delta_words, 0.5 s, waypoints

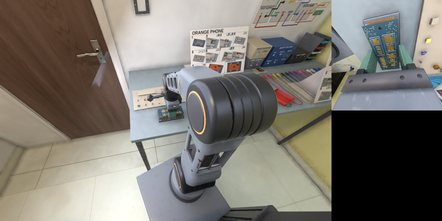R 26 500 412, 0 100 0, -21 0 98, 55. Base. Head -27 51. Camera 545, 0 77 64, 100 0 0

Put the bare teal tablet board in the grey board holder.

R down 6 close 5 B500500500 E501499
